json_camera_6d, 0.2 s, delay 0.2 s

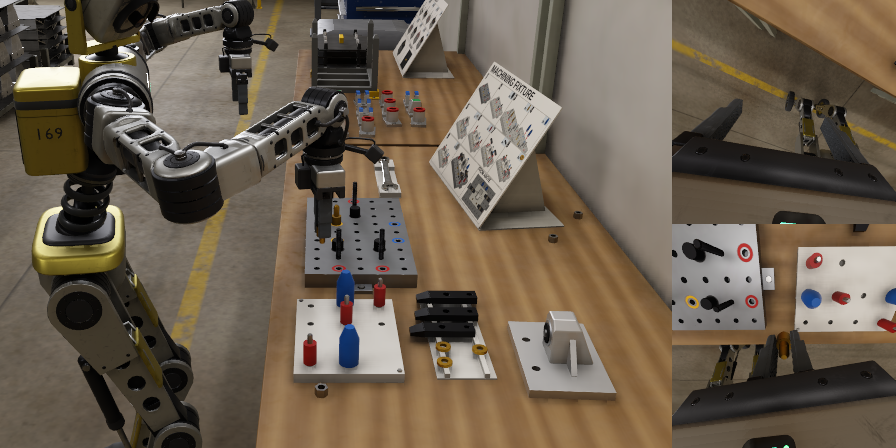R -22 6 1332, -2 91 40, 24 40 -89, 19. L -230 -291 1883, -2 91 41, 24 40 -88, 110. Base. Camera 690, 2 -91 -41
{"right": {"position": [-0.022, 0.006, 1.332], "rotation": [0.970, -0.083, 0.227, 0.241, 0.396, -0.886], "gripper": 0.019}, "left": {"position": [-0.230, -0.291, 1.883], "rotation": [0.971, -0.081, 0.225, 0.238, 0.402, -0.884], "gripper": 0.110}, "base": [0.000, 0.000, 0.000]}

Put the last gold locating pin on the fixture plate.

{"right": {"position": [-0.008, -0.036, 1.426], "rotation": [0.970, -0.086, 0.226, 0.242, 0.400, -0.884], "gripper": 0.000}, "left": {"position": [-0.230, -0.291, 1.883], "rotation": [0.971, -0.082, 0.224, 0.238, 0.402, -0.884], "gripper": 0.110}, "base": [0.000, 0.000, 0.000]}
